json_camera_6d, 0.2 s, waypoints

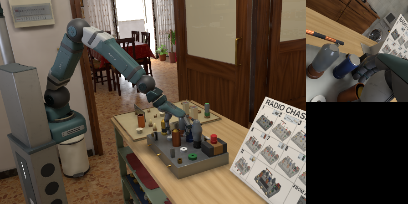R 101 124 1169, 8 95 30, 94 3 -34, 53, tips 15 12 125, 21 79 126, 4 81 125. Base. Camera 1422, -8 -94 -32
{"arm": {"position": [0.101, 0.124, 1.169], "rotation": [0.332, -0.310, 0.891, 0.940, 0.029, -0.341], "gripper": 0.053, "thumb": [0.015, 0.012, 0.125], "index": [0.021, 0.079, 0.126], "middle": [0.004, 0.081, 0.125]}, "base": [0.000, 0.000, 0.000]}

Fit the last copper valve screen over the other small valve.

{"arm": {"position": [0.100, 0.124, 1.169], "rotation": [0.333, -0.309, 0.891, 0.940, 0.028, -0.341], "gripper": 0.054, "thumb": [0.015, 0.012, 0.124], "index": [0.021, 0.081, 0.126], "middle": [0.004, 0.082, 0.125]}, "base": [0.000, 0.000, 0.001]}
